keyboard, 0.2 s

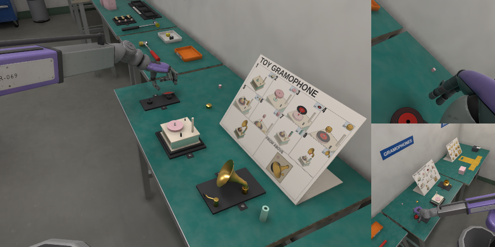R -88 629 1074, 24 97 -4, 93 -22 30, 61, tips 15 10 122, 24 86 123, 6 86 123, -9 31 78, -18 32 70. Base. Camera 692, 0 62 79, 100 1 0

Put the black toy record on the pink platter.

> a1 f5 w11 k5 e5 j1 z2
